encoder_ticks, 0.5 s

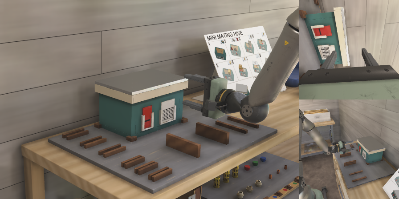R joints -20 41 -28 127 -119 68 86, 545 -225 174, 50 -87 1, -1 1 100, 70. Torso joints 529. Base. Camera 1040 998 554, -28 -91 -30, -96 29 3
1822,2518,1730,3492,698,2818,3025,70,529,0,0,2048

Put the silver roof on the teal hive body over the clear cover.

done
